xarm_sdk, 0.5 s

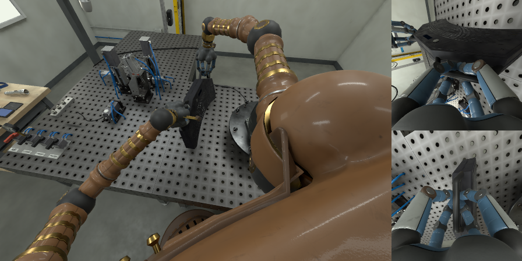R 811 -633 249, 2 5 -100, -94 34 0, 9, tips 0 -22 178, 17 1 177, 2 6 178, -8 -2 178. L 586 -313 255, 49 -58 -65, -85 -14 -51, 1, tips 0 11 177, 9 1 179, 1 -10 179, -7 0 177. Camera 100 -49 845, 47 -34 -81, -58 -81 0
right.set_servo_cartesian([810.6, -632.6, 248.7, -180.0, 3.0, -110.0])
right.set_gripper_position(38)
right.move_thumb(0.0, -22.0, 177.5)
right.move_index(17.1, 1.4, 177.3)
right.move_middle(2.2, 6.3, 178.0)
right.move_ring(-7.7, -2.1, 177.7)
left.set_servo_cartesian([586.3, -313.1, 254.5, -141.6, -34.3, -104.7])
left.set_gripper_position(6)
left.move_thumb(0.0, 10.8, 177.0)
left.move_index(8.9, 1.4, 178.6)
left.move_middle(0.5, -10.2, 178.8)
left.move_ring(-7.1, 0.1, 177.4)

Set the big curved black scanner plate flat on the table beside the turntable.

right.set_servo_cartesian([795.1, -640.3, 283.7, -177.1, 7.1, -109.5])
right.set_gripper_position(0)
right.move_thumb(0.0, 0.8, 162.6)
right.move_index(-17.2, -0.2, 151.3)
right.move_middle(-0.5, -30.8, 146.8)
right.move_ring(26.4, -0.1, 148.6)
left.set_servo_cartesian([566.9, -317.7, 287.8, -138.1, -31.2, -106.4])
left.set_gripper_position(0)
left.move_thumb(0.0, -15.5, 157.7)
left.move_index(-33.2, 0.3, 142.9)
left.move_middle(0.1, 31.8, 143.0)
left.move_ring(30.8, 0.5, 144.4)
